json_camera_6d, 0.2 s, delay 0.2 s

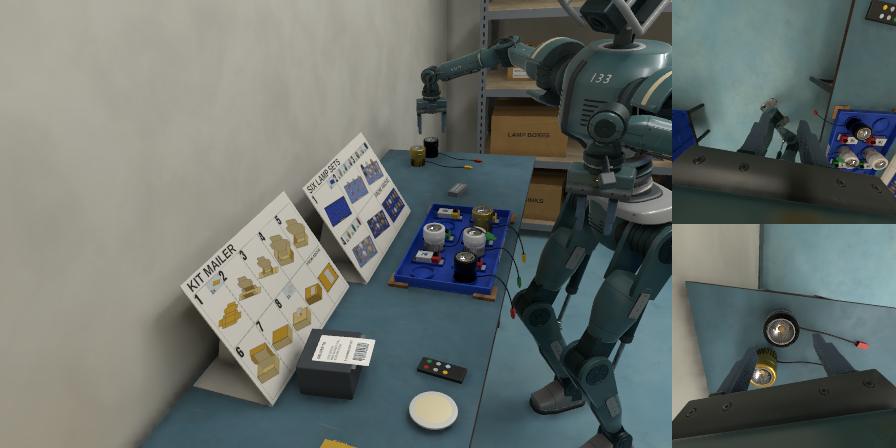R 369 -363 2082, 9 88 47, 99 -6 -8, 77. L 505 3 1057, 10 88 47, -85 -17 50, 39. Base. Camera 1605, -10 -88 -47
{"right": {"position": [0.369, -0.363, 2.082], "rotation": [0.043, -0.472, 0.881, 0.995, -0.062, -0.081], "gripper": 0.077}, "left": {"position": [0.505, 0.003, 1.057], "rotation": [-0.524, 0.445, -0.726, -0.846, -0.174, 0.504], "gripper": 0.039}, "base": [0.000, 0.000, 0.000]}

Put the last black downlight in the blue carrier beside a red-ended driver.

{"right": {"position": [0.369, -0.356, 2.095], "rotation": [0.042, -0.477, 0.878, 0.995, -0.061, -0.081], "gripper": 0.077}, "left": {"position": [0.505, 0.003, 1.057], "rotation": [-0.524, 0.445, -0.726, -0.846, -0.174, 0.504], "gripper": 0.039}, "base": [0.000, 0.000, 0.000]}
